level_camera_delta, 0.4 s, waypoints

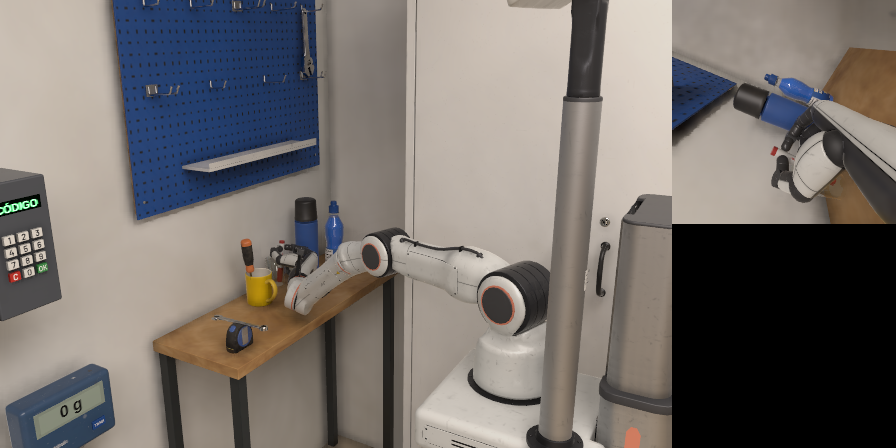R -188 636 1936, -68 -21 70, 69 13 71, 2, tips 25 49 154, 26 80 156, 9 65 89, -15 61 79, -31 59 72. Camera 762, -1 28 96, 100 2 0

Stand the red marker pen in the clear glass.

R500500500500500500501t500499500i500501500m500499501r500500500l501500500
